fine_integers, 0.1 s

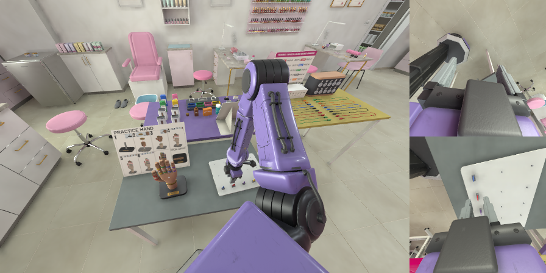R 290 -407 114, 0 0 -100, 88 -48 0, 28. L 298 439 370, 0 0 -100, 99 12 0, 94. Head -42 45. Camera 111 -55 801, 53 -47 -71, -67 -74 0
28978,-40734,11381,-27033,-15958,-6,2768,29848,43915,36963,-20848,-23500,59,9400,-7327,7853

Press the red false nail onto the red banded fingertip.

27711,-42139,8773,-27082,-15975,9,2768,29854,43940,36938,-20855,-23483,57,9400,-7320,7856
